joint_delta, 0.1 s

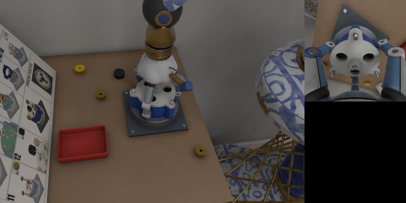R joints 6 37 -1 117 0 26 -9, 464 -46 50, 0 0 -100, 100 4 0, 91, tips 0 -54 147, 46 27 147, -46 26 146. Torso joints 572. Base. Camera 568 404 565, -14 -64 -75, -99 16 5

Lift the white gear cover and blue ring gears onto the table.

R500488500503500508500485t500517499i477488496m524487496 B500500500
